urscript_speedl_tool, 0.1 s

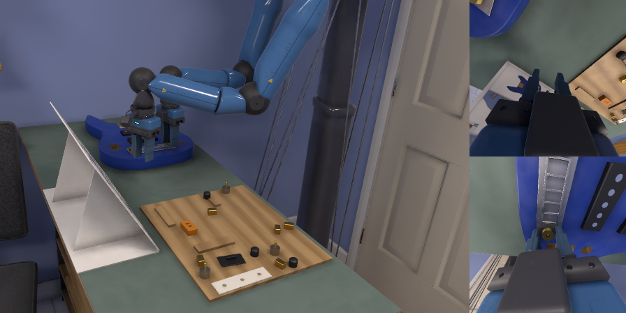R -181 582 1449, 0 100 -1, -75 1 66, 33. L -230 543 1223, 0 100 0, 86 0 -51, 34. Base. Camera 652, 3 40 92, 100 -7 0

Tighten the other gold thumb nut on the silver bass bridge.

speedl(in_tool([0.004, -0.004, 0.003, -0.03, -0.01, -2.16]), a=5) # right
rq_move(167) # right
speedl(in_tool([0.000, 0.000, 0.000, 0.00, 0.00, 0.00]), a=5) # left
rq_move(164) # left
set_base([0.000, 0.000, 0.00])
